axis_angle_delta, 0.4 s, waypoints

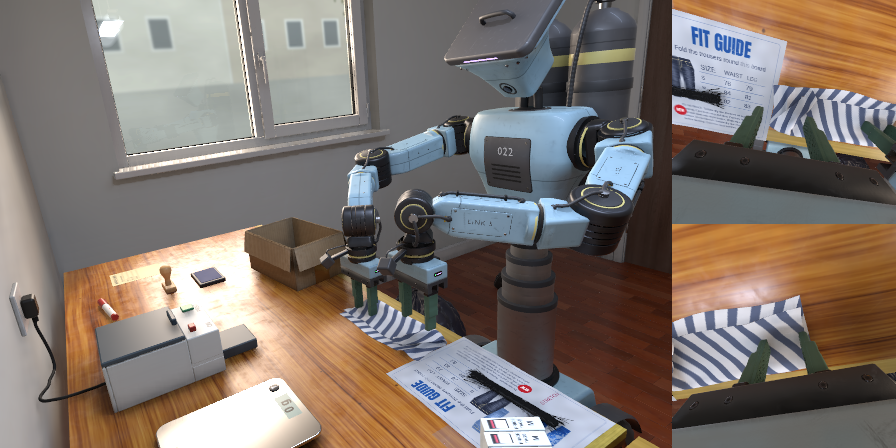R 537 -35 14, 0 0 -100, 6 -100 0, 41. L 549 165 77, 0 0 -100, 0 -100 0, 56. Camera 1045 757 510, -47 -83 -30, -85 52 -9

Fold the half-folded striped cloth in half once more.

right position: -0.4 -6.1 -0.3; rotation: -0.02 0.07 -1.00 2.3; gripper: 4.1
left position: 0.0 0.0 0.0; rotation: 0.78 0.55 -0.30 0.1
